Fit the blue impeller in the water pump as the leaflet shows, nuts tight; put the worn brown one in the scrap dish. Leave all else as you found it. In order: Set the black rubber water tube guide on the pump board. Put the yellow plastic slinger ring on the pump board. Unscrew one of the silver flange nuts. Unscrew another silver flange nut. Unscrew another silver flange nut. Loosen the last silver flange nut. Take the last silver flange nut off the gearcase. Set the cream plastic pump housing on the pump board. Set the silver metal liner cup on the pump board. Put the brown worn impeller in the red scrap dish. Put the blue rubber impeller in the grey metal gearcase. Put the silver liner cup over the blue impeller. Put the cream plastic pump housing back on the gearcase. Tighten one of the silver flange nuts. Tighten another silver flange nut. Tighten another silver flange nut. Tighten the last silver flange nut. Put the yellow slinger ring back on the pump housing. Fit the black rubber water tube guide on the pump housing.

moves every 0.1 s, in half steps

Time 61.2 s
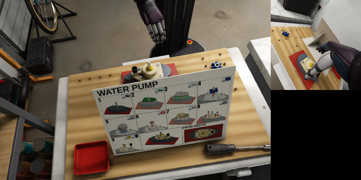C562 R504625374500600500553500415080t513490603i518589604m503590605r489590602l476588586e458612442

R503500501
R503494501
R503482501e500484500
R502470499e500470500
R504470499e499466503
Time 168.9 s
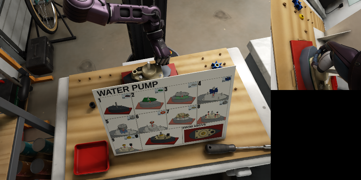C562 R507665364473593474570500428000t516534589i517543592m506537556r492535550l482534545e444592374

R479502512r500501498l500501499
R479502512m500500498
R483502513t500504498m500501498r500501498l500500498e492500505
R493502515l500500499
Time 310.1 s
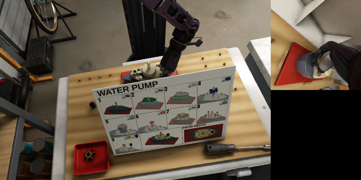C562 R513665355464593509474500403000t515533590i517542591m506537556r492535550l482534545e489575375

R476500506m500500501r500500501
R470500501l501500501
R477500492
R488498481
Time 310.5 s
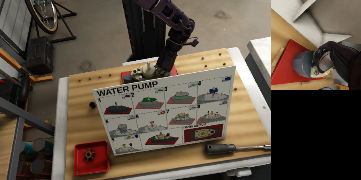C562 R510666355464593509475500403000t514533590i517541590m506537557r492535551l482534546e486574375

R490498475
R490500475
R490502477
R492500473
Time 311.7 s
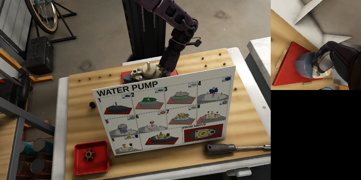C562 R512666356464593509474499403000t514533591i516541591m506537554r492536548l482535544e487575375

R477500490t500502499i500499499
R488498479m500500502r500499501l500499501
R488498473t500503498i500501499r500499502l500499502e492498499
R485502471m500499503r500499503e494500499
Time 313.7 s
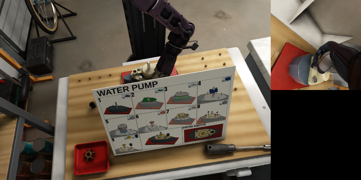C562 R509666351464593509475500403000t514531590i517540590m506537556r492535550l482534545e484575374

R492500473
R504502482t500506498i500498499
R524504500t500510496i500496498m500500499r500500499l500500499
R534502527i500497498m500500498r500501498l500501498
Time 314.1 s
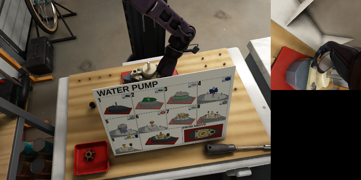C562 R510666348464593510474500403000t515532590i517541590m506537557r492535550l482534546e484576374

R527498552t500503499i500499500e529494508
R503498552m500500499r500500499l501500500e515488507
R479498534t500502499i500499500m500500501r500499501e490488501
R471500509l500499502e480494498
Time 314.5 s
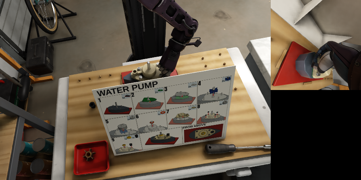C562 R512666356464593509474499403000t515533590i516542591m506537555r492535549l482534544e487575375

R477500490
R488500479i500500499r500500501l500500501
R490500473i500502500
R487502471m500500501
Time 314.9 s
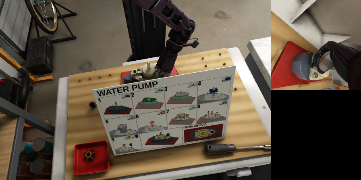C562 R509665353464593509475499403000t515532590i516541590m506537556r492535550l482534546e485574375

R488504473t500503499
R492504473
R491502471t500503499
R505502484t500505498i501498499
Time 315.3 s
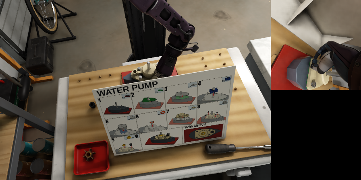C562 R509665348464593509474500403000t516530591i517542590m506537557r492535551l482534546e483575374

R524502504t499507497i501497498m500500499r500500499l500500499
R535500531m500500497r500501498l500501498
R529498552t499502500i499500500
R505500552i499500500m500500499r499500500l501500500
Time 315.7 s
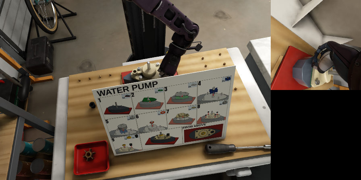C562 R513666352464593509474500403000t514533590i518542590m506537555r492536549l482535544e487576375

R479500532t500501499m500500501r500499501e490488501
R471500509m500500502l500499501e484488499
R479498490r500500501l500500501
R488498481l500500501
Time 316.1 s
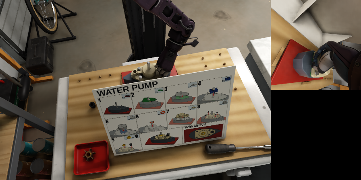C562 R510666355464593509475500403000t514532590i517540590m506537556r492535550l482534545e486574375

R488498475
R488502473
R490502475
R492502475
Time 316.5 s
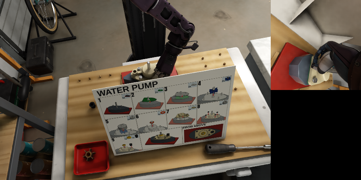C562 R509666351464593509475500403000t514531589i517540589m506537557r492535550l482534546e484575374

R492502473
R504500482t500506498i500498499m500500501
R524502500t500510497i501496498m500500499r500500499l500500499
R534502527i500497499m500500498r500501498l500501498
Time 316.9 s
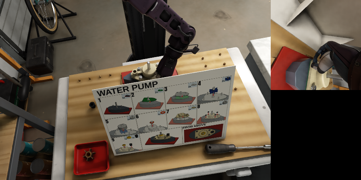C562 R510666348464593510474500403000t515533589i517541590m506537557r492535550l482534546e485576374

R528500548
R512498547m500500498r500501498l500501498e517492507
R503498532i500496498m500500498
Rt500503499i500498499r500500498
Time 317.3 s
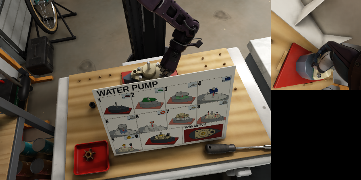C562 R513666355464593509474499403000t515533590i516542591m506537554r492536548l482535543e488575375

Rt500502499i500499499m499500500r500499500l501499501
R502498502m500500502r500499502
Rm500500503l501499502
Rr500500502
R498498504
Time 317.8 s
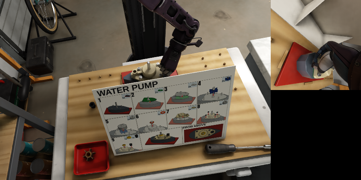C562 R513666355464593509474500403000t514533590i516542591m506537556r492535550l482534545e489575375

R484498505m500500501r500500501l500500501
R472500504
R474500496
R483500485i501499499
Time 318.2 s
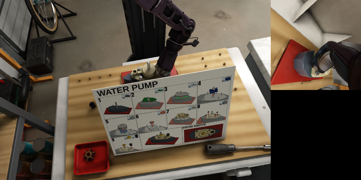C562 R510666356464593509475500403000t514533590i516541590m506537557r492535551l482534546e486575375

R488500477
R488500473t500503499
R488504473
R492502475
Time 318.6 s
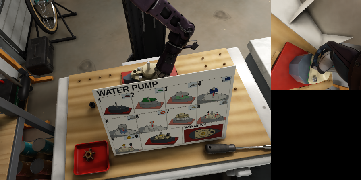C562 R509666351464593509475500403000t514532590i517540589m506537557r492535551l482534546e484575374

R492502473
R498502476t500505498i500498499
R513504491t500510496i500496498m500500499r500500499l500500499
R531504509t500511496m500500498r500500498l500501498e531502505
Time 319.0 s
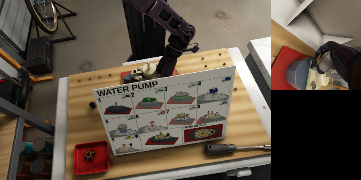C562 R509666348464593509474500403000t515531590i517540589m506537557r492535550l482534546e484576374

R532502539i500498499e535496509
R517498555t501506498m500500498r500501498l500501498
R492498547i501496498m500500498
R474498522i501496498r500501498
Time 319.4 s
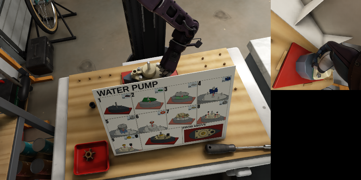C562 R512666355464593509474499403000t514533590i517542591m506537554r492536548l482535543e488575375

R474498498t500502499i500499500r499500500
R483500483m500500501r500499501l501499501
R492500479m500500503r500499502l501499502
R490500473r500499502
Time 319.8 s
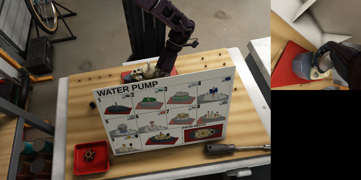C562 R510666354464593509475499403000t514532591i517541591m506537554r492535549l482534544e485575375

R488502473r500500502l500500502
R490502475l500500501
R490500473i500501500m500500501
R496500476t500505498i500498499
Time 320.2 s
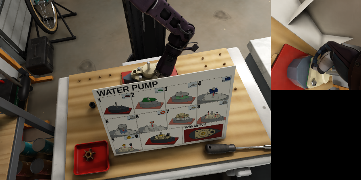C562 R509665349464593509475500403000t515529591i517541590m506537556r492535550l482534546e483575374

R513504491t501510496i501496498m500500499r500500499l500500499
R531504511m500500498r500501498l500500498
R532502539t500507497i500498498e531496507
R517498555m500500498r500501498l500501498e523490508
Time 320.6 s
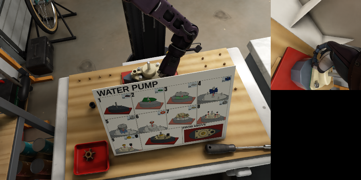C562 R512666350464593509474500403000t515533590i519540590m506537555r492536549l482534544e487576374

R492498545i498497498m500500498r500500498
R474498522t501503499i500498499
R472500498502500500500t501502499i501498499m499500500r500500501l500500501
R483500485i501499499m500500502r500499502l501499502
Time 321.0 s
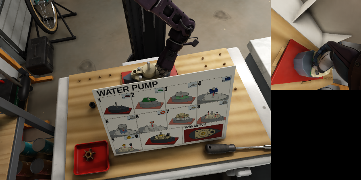C562 R510666356464593509475500403000t515533590i517541591m506537553r492536547l482535543e486574375

R490500477m500500503
R490502473r500499502l501499502
R490504473t500503499
R492502475m500500501l500500501
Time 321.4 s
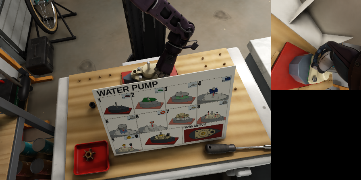C562 R509666351464593510475500403000t515532590i517541590m506537556r492535550l482534545e484575374

R492502475
R498502476t500505498i500498500
R515504491t500510496i500496499m500500499r500500499l500500499
R531506509i500496498m500500498r500501498l500501498e533504505
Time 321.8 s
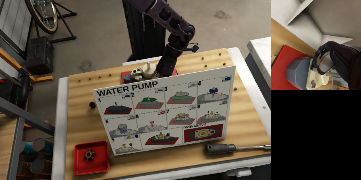C562 R509665349464593510474500403000t514528592i517540590m506537557r492535550l482534546e484576374

R531504533i500498499
R516498551t501507497m500500498r500501498
R492496545m500500498l500500499
R474498524r499501498l500500499
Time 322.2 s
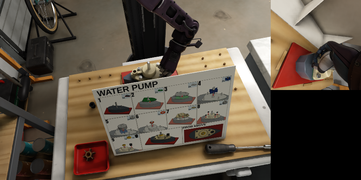C562 R512666355464593510475500403000t514533591i517541591m506537554r492536548l482535544e488575375

R474500498t501503498i500499499r499500500
R485500483m500500501r500499501l500500501
R492500477t501503498m500500502r500499502l501499502
R490502473i500501500m500500503r500499502
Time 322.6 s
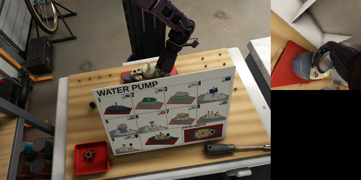C562 R510665354464593509475500403000t514532590i517541590m506537554r492535548l482534544e485575374

R490502473t501503499r500500502l501499502
R490502475
R492500473m500500501r500500501l500500501
R496502476t500505498i500498499
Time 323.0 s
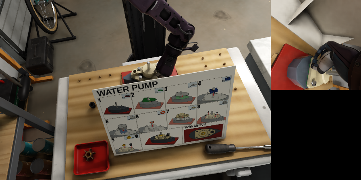C562 R509665349464593510475501403000t516529591i517541590m506537556r492535550l482533546e483575374

R515502491t500509497i501496498m500500499r500500499l500501499e518504502
R531504513t499508497i500497498m500500498r500500498l500501498e535502507
R534500539
R520498550i498496498m500500498r500501498l500501498
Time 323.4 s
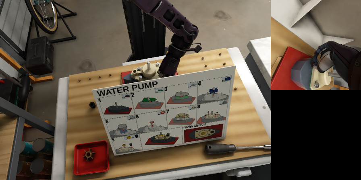C562 R512666350464593510474501403000t515534590i517542591m506537555r492535549l482534544e488576375

R508496541m500500498r500501498
R502498522m500501498
R501498508t500503499i500498499
R500500504t500502499m500500501r500500501l501499501
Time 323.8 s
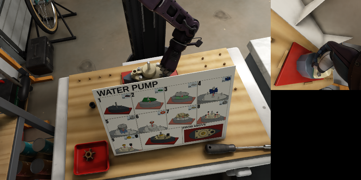C562 R513666355464593510475500403000t515533590i516542591m506538553r492536547l482535543e489575375

Ri500499499m500499502r500499502l501499502
Rm500499503
Rr500499502
R492498503m500500502l500500501
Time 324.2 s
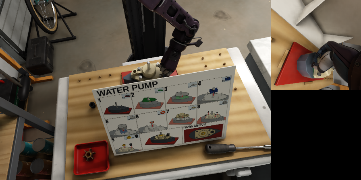C562 R513666355464593510475500403000t514533591i516542591m506537556r492535550l482534545e489575375

R476498504
R470498501498502500500
R477500492
R488500481t500502498
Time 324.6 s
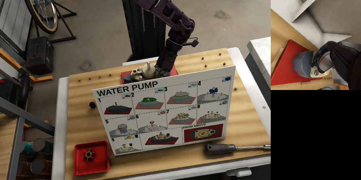C562 R510665355464593509474500403000t514532591i516541590m506537557r492535550l482534546e486574375

R488502475500500502500
R487504471i500501500
R490504473
R492506475t500503499
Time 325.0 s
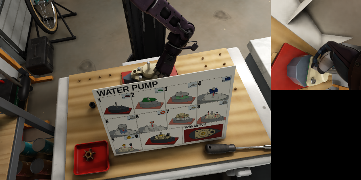C562 R508665350464593509474500403000t514530590i517541590m506537557r492535550l482534546e484575374

R496506474t501505499i501498500
R506506479t501508498i501497499
R526508496m500500499r500500499
R532508521t503512496i500498499l500500499e535502507
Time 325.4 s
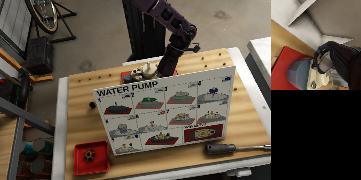C562 R511666348464593510474500403000t513532590i518540590m506537556r492535550l482534546e485576374

R522506550i499499499
R499498556t502507497i500497498m500500498r500501498
R475496536t502506498l500501499
R469498509t501503499i500498499m500500498l500501498
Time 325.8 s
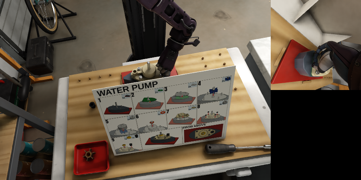C562 R510666356464593509474499403000t514534590i518541591m506537554r492536548l482535544e487574375

R479500488t501502499i499499499m499500500r499500500l501500500
R492500479m500500501r500500501
R490500473m500500502r500499502l501499502
R489504471t501503499i500501500m500500502
